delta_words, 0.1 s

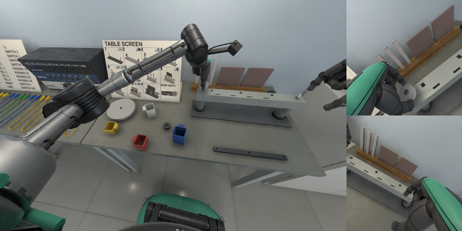R 393 229 238, -17 98 3, 17 0 99, 41, tips 15 8 124, 15 85 126, 6 44 74, -10 41 66, -21 39 60. L 122 311 421, 13 99 -4, -32 0 -95, 21, tips 15 -21 124, 15 -68 125, 7 -45 63, -10 -43 56, -22 -42 51. Base. Head 12 40. Camera 478, -3 78 62, 100 4 0

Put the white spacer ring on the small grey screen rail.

R right 0t500500500i500500500m500500500l500500500 L down 5 close 15t501487498i501512497m500500500r500501500l500500500
